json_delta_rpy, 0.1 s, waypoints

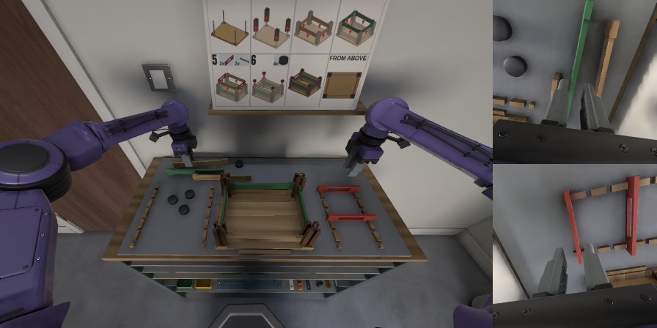R 530 -361 142, 0 0 -100, -100 2 0, 26. L 628 216 91, 0 0 -100, 100 -2 0, 20. Base. Camera 130 -1 593, 69 -1 -72, -1 -100 0

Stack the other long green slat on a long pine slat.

{"right": {"position": {"x": 0.1, "y": 0.0, "z": -0.1}, "rotation": {"roll": -0.1, "pitch": -0.1, "yaw": -0.8}}, "left": {"position": {"x": -2.5, "y": -0.3, "z": -44.7}, "rotation": {"roll": 0.5, "pitch": 0.3, "yaw": 0.8}}}
